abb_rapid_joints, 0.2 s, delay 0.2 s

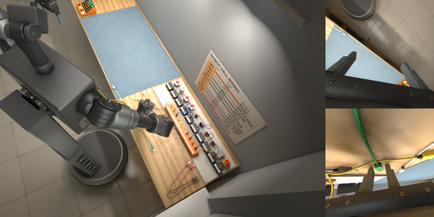R joints 40 35 -106 85 17 -37 76, 504 -195 19, 65 22 -72, -33 95 0, 27. L joints -15 128 20 129 -67 29 146, 368 436 513, 0 0 -100, 0 100 0, 110. Torso joints 926. Base. Camera -103 -585 1360, 42 18 -89, 59 -80 11
T_ROB_R: MoveAbsJ [40.0,35.0,-105.7,85.1,17.2,-37.4,75.6], vmax, fine, tool0;
T_ROB_R: g_MoveTo 27.5;
T_ROB_L: MoveAbsJ [-14.8,127.6,20.4,128.5,-66.7,28.6,146.4], vmax, fine, tool0;
T_ROB_L: g_MoveTo 110.0;
Set_torso [925.9];
Set_base [0.0,0.0,0.0];

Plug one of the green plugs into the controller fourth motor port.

T_ROB_R: MoveAbsJ [39.8,34.8,-105.6,84.5,17.2,-37.1,75.6], vmax, fine, tool0;
T_ROB_R: g_MoveTo 0.5;
Set_base [0.1,-0.1,0.0];
